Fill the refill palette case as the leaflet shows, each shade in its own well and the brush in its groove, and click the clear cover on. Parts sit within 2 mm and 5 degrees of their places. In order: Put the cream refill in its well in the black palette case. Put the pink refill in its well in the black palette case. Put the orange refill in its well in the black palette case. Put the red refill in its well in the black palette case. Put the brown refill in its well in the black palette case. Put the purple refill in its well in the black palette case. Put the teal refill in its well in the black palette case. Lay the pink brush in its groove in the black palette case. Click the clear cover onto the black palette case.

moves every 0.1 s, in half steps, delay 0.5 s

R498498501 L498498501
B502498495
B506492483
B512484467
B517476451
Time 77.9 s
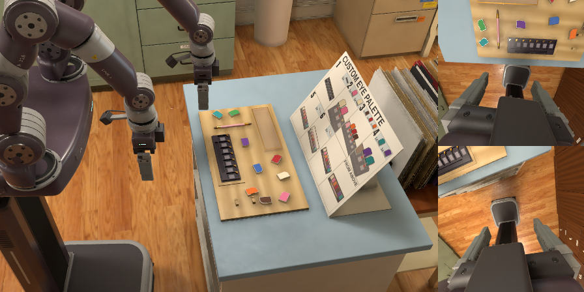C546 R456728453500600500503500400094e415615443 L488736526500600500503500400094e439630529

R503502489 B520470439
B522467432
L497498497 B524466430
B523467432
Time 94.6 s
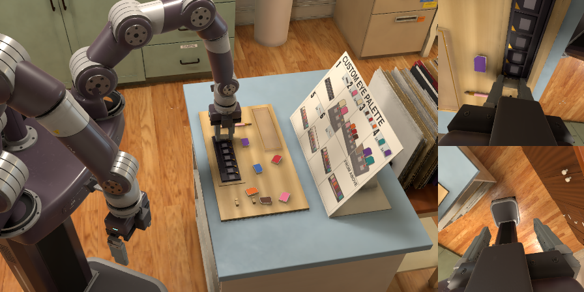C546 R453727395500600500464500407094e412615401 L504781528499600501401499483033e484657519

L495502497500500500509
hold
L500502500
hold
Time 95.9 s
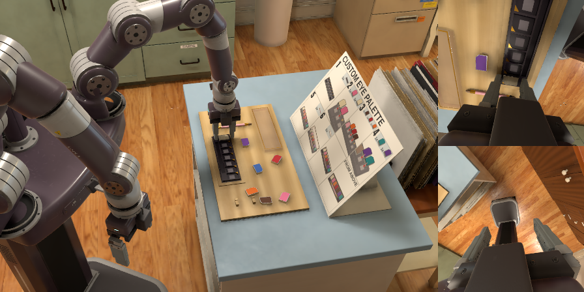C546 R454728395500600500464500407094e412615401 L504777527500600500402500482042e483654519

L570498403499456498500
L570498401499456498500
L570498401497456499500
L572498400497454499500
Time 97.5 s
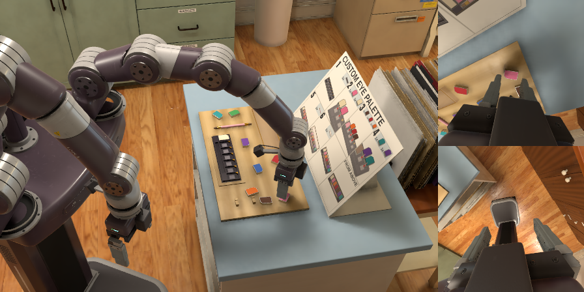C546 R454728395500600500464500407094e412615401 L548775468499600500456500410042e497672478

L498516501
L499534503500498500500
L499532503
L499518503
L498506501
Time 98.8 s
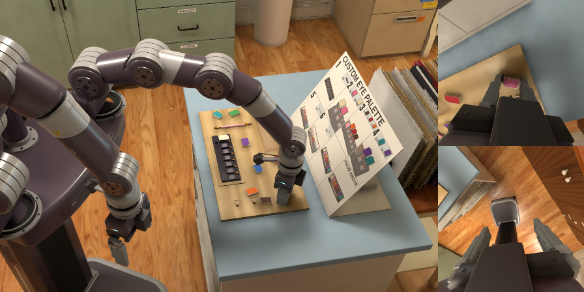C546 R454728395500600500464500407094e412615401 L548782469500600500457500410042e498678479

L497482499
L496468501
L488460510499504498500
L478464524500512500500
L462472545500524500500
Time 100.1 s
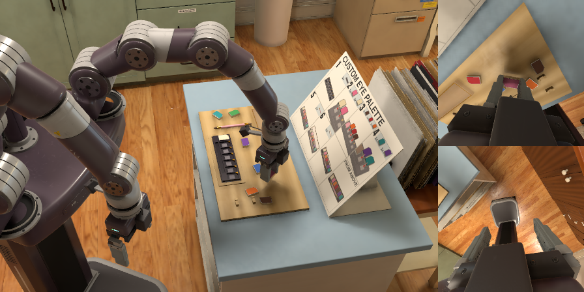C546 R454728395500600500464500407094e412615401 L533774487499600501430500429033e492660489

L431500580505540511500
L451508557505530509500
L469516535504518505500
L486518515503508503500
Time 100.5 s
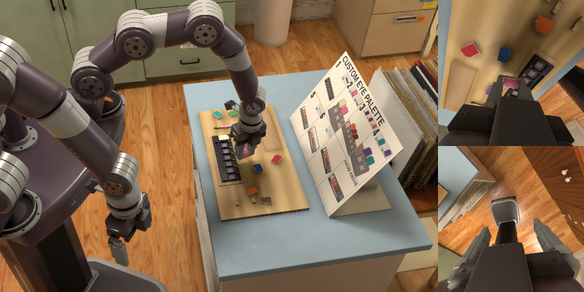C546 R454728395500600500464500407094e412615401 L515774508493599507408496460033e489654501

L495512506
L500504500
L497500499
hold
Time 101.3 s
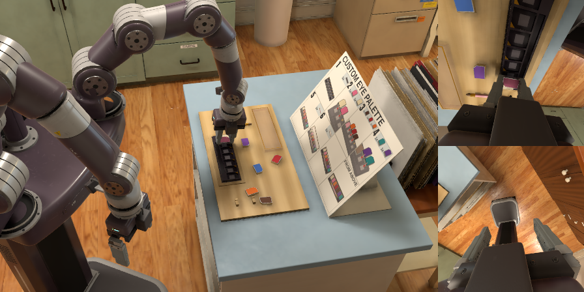C546 R454728395500600500464500407094e412615401 L504777522488599512402491482033e488655509

L497508499
L499506498
L501504497500500500500
L503500495
L505498494
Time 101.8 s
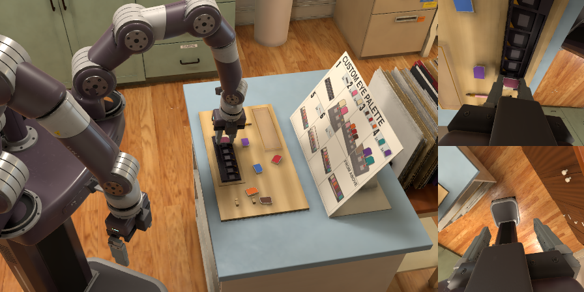C546 R454728395500600500464500407094e412615401 L504778522488599512402491482033e488656509

L505498494
L505500494494500495500
L503502495491500490500
L500504494488500487500
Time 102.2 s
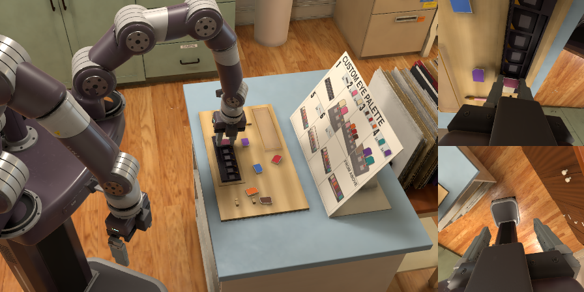C546 R454728395500600500464500407094e412615401 L505780521488599512402490482033e489658509

L500504494488500487500
L500506494486500488500
L499506496488500489500
L497506499
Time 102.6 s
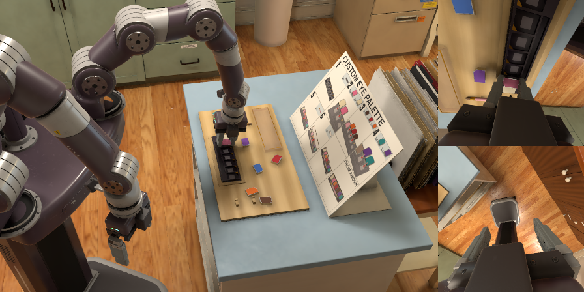C546 R454728395500600500464500407094e412615401 L505780521489599511402491482033e489657510

L496504499499500496500
hold
hold
hold
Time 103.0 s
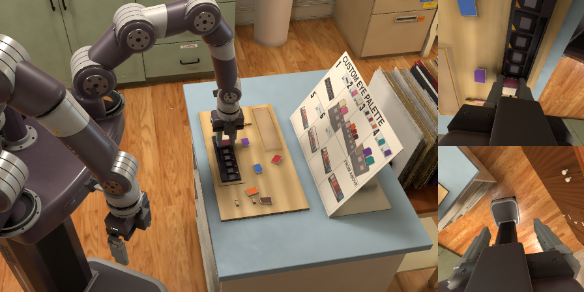C546 R453727395500600500464500407094e412615401 L505781521498600502402498483033e488657515

hold
L496504499500500500514
L496504499500500500509
L493504498
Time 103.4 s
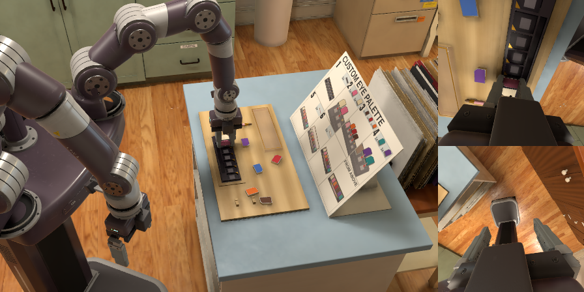C546 R454728395500600500464500407094e412615401 L505781521500600501401500483033e488657515

hold
hold
hold
L497488499
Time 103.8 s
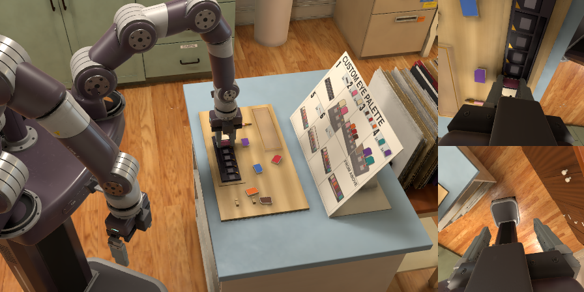C546 R454728395500600500464500407094e412615401 L505781522500600500402500483046e488657516

L497474497
L502462487500498500500
L509462470500496500500
L520472443500492500500
L529486420500486500500
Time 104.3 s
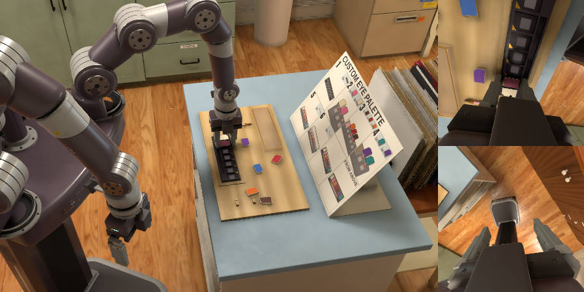C546 R454728395500600500464500407094e412615401 L505781521500600500402500483042e487656515

L535496403500484500500
L538500394500484500500
L540500391497484499500
L538498394497482499500
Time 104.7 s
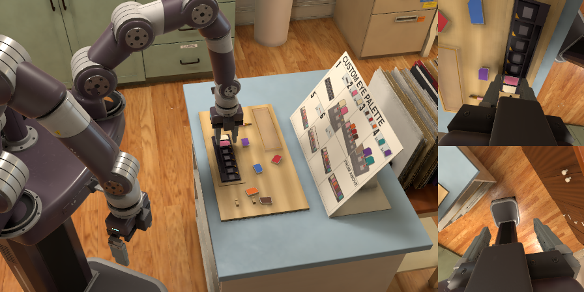C546 R454728395500600500464500407094e412615401 L507774517500600500402500481042e486650510

L536498399497484499500
L534500408497486499500
L525506432497490499500
L515510455498492501500
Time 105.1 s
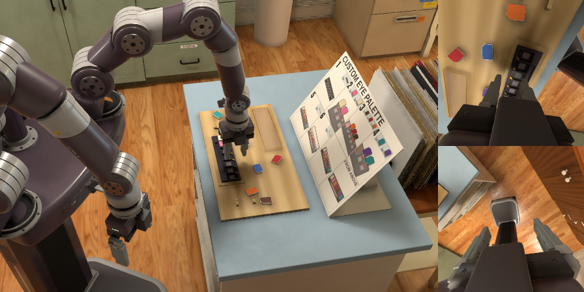C546 R454728395500600500464500407094e412615401 L515774497500600501405500470042e489652494

L506510477
L500508494
hold
L498500501
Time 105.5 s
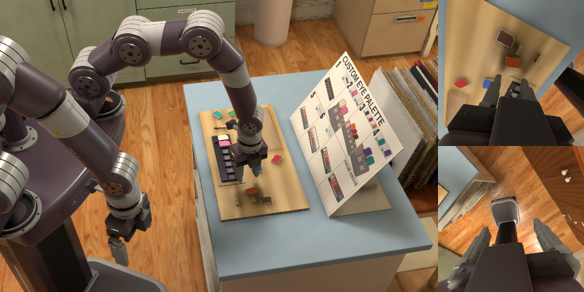C546 R454728395500600500464500407094e412615401 L523774477500600501409500459042e491655481

hold
hold
L499516504499510498500
L500532506499518498500
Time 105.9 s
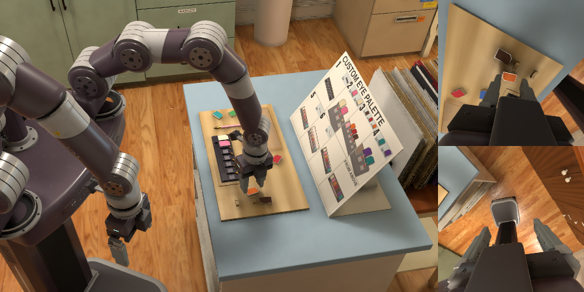C546 R454728395500600500464500407094e412615401 L524776473500600500410500457042e491657479

L500532506500514500500
L501518502
L500506500
hold
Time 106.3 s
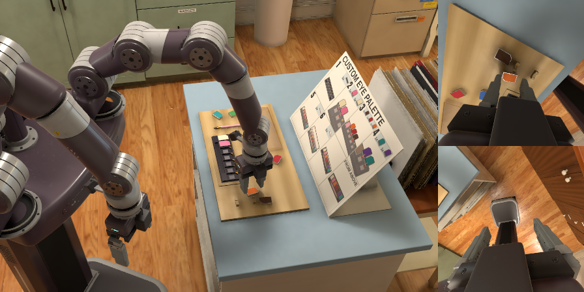C546 R454728395500600500464500407094e412615401 L524777473500600500409500459042e492658480

L496498501
L496498501500500500460
L498500501500500500460
L498500501500500500460
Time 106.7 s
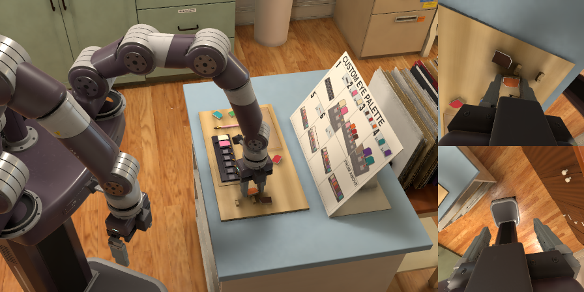C546 R454728395500600500464500407094e412615401 L525782474500600500406500465042e493663480

hold
hold
hold
L497484499
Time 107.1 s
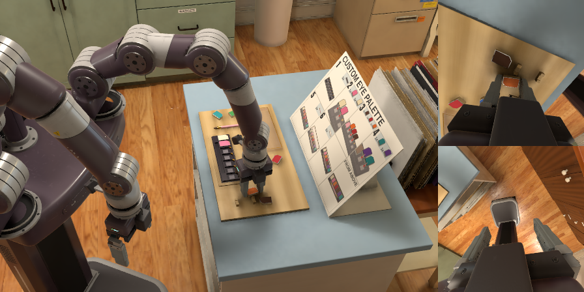C546 R454728395500600500464500407094e412615401 L524782474500600500406500465033e493663480

L497470503
L492462515500502500500
L483462533500504500500
L471472561503508501500
L459484590506512505500
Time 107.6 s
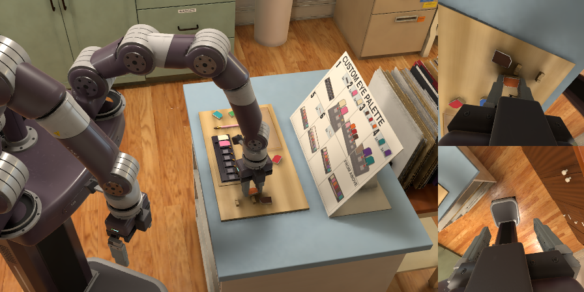C546 R454728395500600500464500407094e412615401 L524781474500600500406500465033e493662480

L450494603509514508500
L448498608512514511500
L447498606512512513500
L451498599512512513500
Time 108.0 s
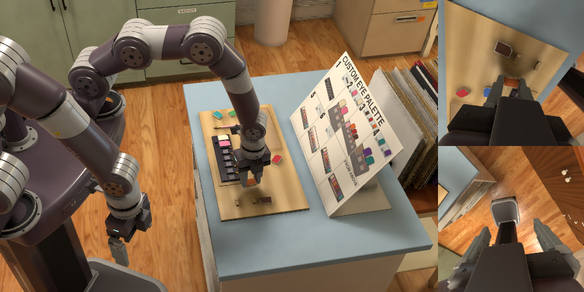C546 R454728395500600500464500407094e412615401 L521774481500600500405500468033e490654485

L461506577510510512500
L476516551509508508500
L489516524
L496512508
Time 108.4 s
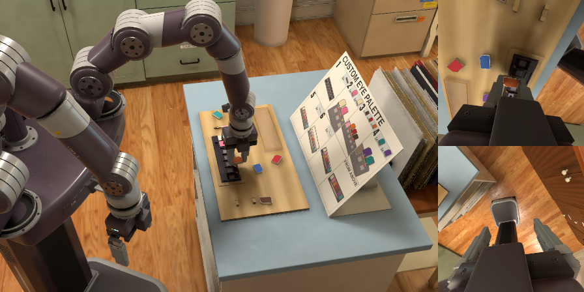C546 R454728395500600500464500407094e412615401 L511774503494600506403495477033e489652498

hold
hold
hold
L499504503
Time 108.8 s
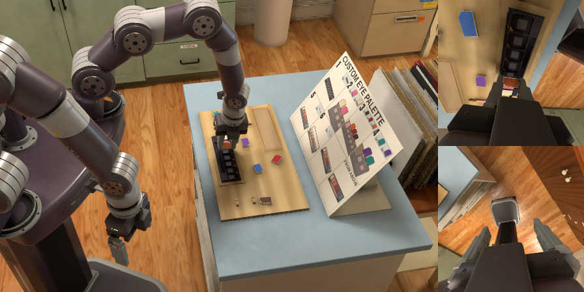C546 R454728395500600500464500407094e412615401 L505776515488599512402490483033e489654504

L497510503
L497512503500498500500
L498508501
L501504497
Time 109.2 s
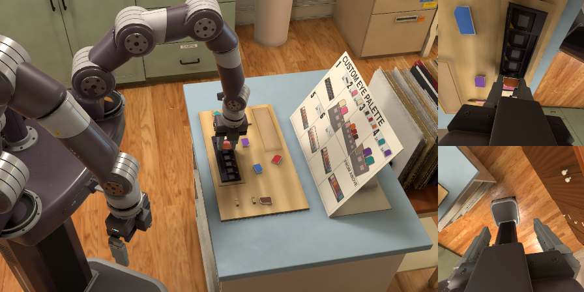C546 R454728395500600500464500407094e412615401 L505777515488599512402491482033e489655504

L505500494
L506500494
L506500494499500498500
L503500497494500495500
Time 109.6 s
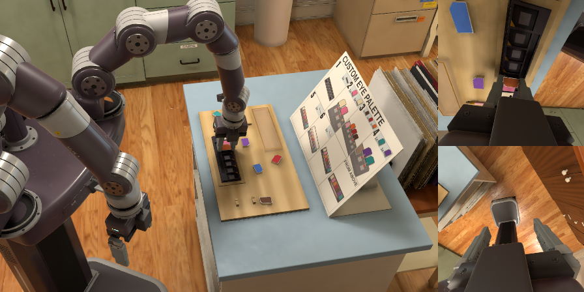C546 R454728395500600500464500407094e412615401 L505780516488599512402490482033e490657505

L501502497491500490500
L501502497490500487500
L501504497490500487500
L499504496488500489500
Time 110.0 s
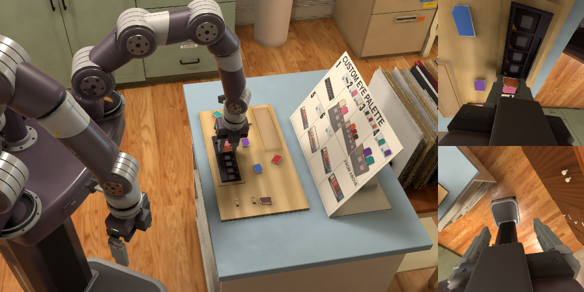C546 R454728395500600500464500407094e412615401 L506780515488599512402490482033e491658504

L499504498488500489500
L496504501
L496504501
L496504501500498500500
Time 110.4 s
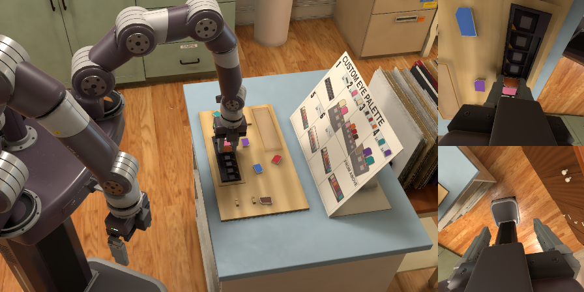C546 R453728395500600500464500407094e412615401 L506781515495600505402496483033e490657508

hold
hold
L496504501500500500514
L496504501500500500509
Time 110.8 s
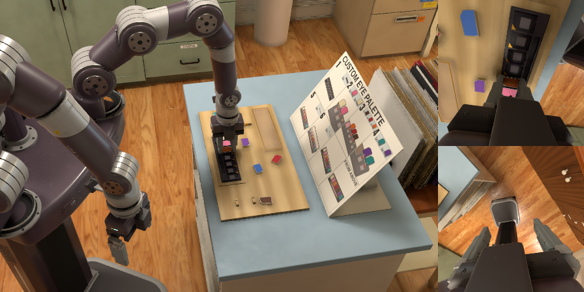C546 R453728395500600500464500407094e412615401 L506781515500600500401500483033e489656511

hold
hold
hold
hold
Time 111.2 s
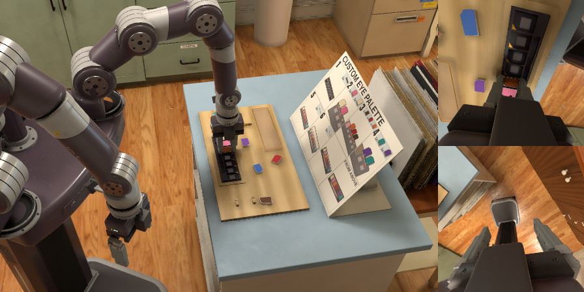C546 R454728395500600500464500407094e412615401 L506781515500600500401500483038e489656511

L496490501
L500474500500498500500
L519462494500484500500
L546462486499466498500
L583474476500444500500
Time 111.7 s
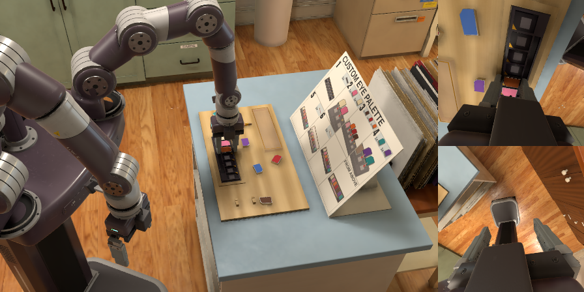C546 R454728395500600500464500407094e412615401 L506781515500600500402500483042e489656511

L612488469500426500500
L626498467500416500500
L624500468500416500500
L599504474499432498500
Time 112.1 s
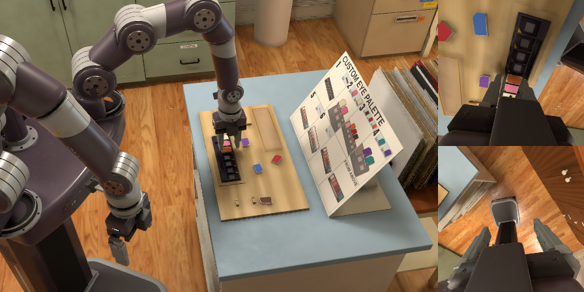C546 R454728395500600500464500407094e412615401 L511775514500600500404500471042e488652509

L566508482501452497500
L532508490499476498500
L510506497499492498500
L500504500
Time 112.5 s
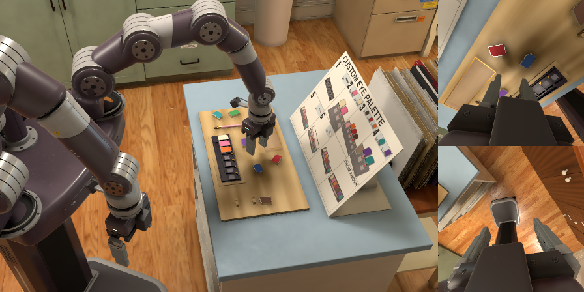C546 R454728395500600500464500407094e412615401 L536774508499600500435499424042e495661503

hold
hold
hold
L498514501499502498500
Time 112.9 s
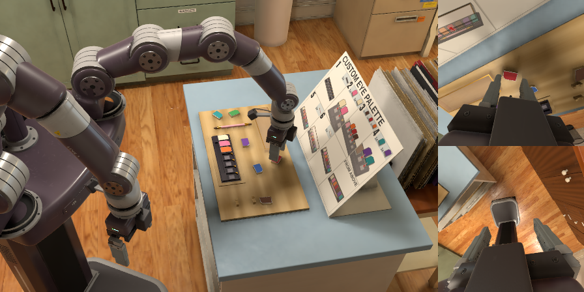C546 R454728395500600500464500407094e412615401 L545776505499600500454500411042e498668501

L499530503
L498530501500502500500
L500518500
hold
hold
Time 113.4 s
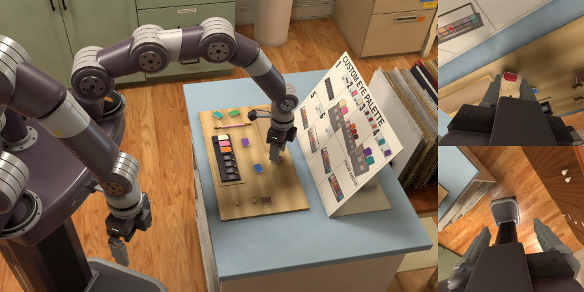C546 R454728395500600500464500407094e412615401 L545777505500600500454500411042e498669501

L496496499500500500460
L497498499500500500460
L497498499500500500490
L497498499500500500490
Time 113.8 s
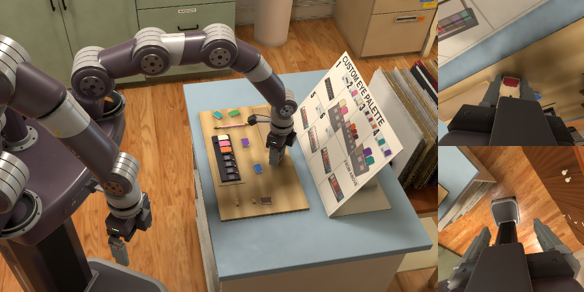C546 R454728395500600500464500407094e412615401 L545782506500600500453500412042e499673501

L497498499500500500490
hold
hold
hold
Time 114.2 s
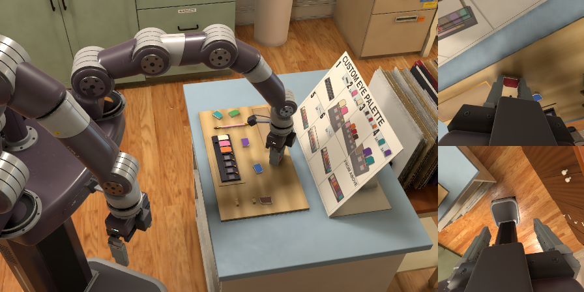C546 R454728395500600500464500407094e412615401 L545782506500600500453500412033e499673501

hold
L498482501
L494468500501502497500
L475460501500516500500
L448462501501534502500
L413470504504556505500
L387482506507574510500
L372492506510584518500
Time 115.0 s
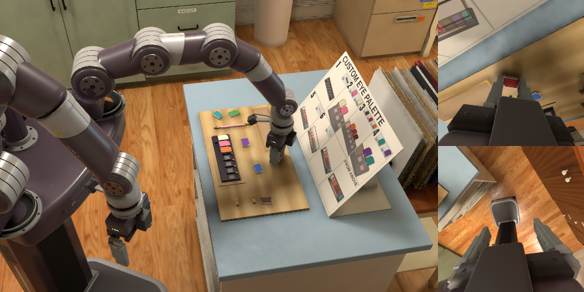C546 R454728395500600500464500407094e412615401 L545779506500600500452500412033e498670501

L375500508511582522500
L399510506508566520500
L428518506505546515500
L461518504502526508500
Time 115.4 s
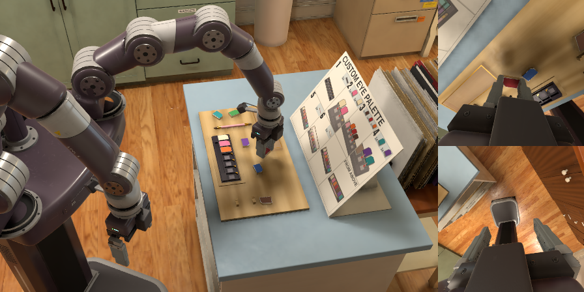C546 R454728395500600500464500407094e412615401 L529774507498600503423500436033e493657501

L484512501
hold
L497500499
hold
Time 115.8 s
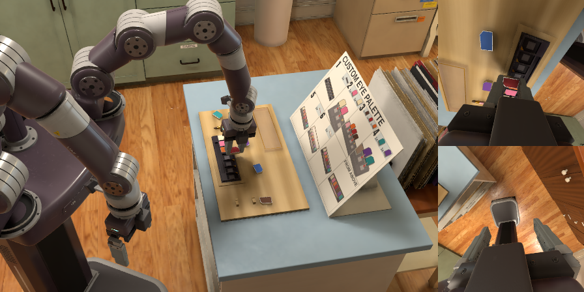C546 R454728395500600500464500407094e412615401 L508776508489599511403491478033e490654499

hold
hold
L498502501
L497508499
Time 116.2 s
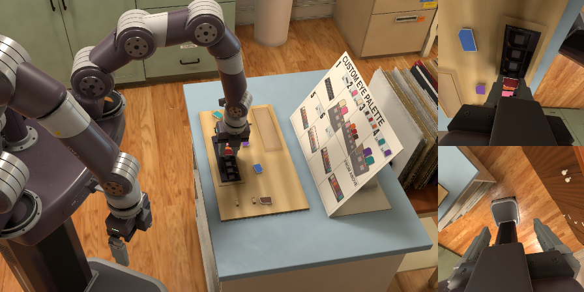C546 R454728395500600500464500407094e412615401 L507778508488599512402491482033e491655499

L497510499
Re498500501 L497508499500500500500e513508500
L501504497
L503500497
L505498494
L505498494
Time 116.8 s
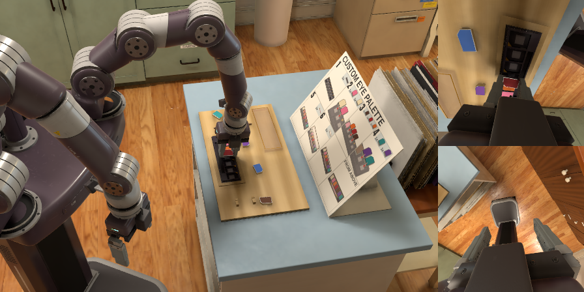C546 R454728395500600500464500407094e412615401 L507779508488599512402490482033e491656499

L505500494494500495500
L503502495491500490500
L503502495488500489500
L501504496488500487500
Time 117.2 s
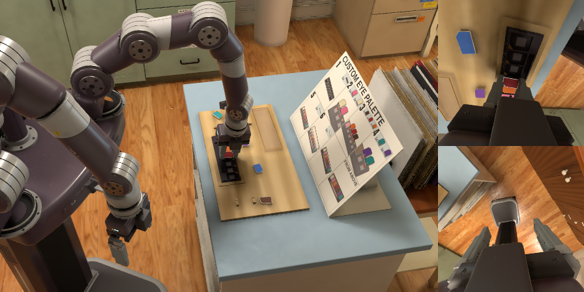C546 R454728395500600500464500407094e412615401 L507780508488599512402490482033e493657499

L500506494488500487500
L499506496490500488500
L497506499493500492500
L496504499
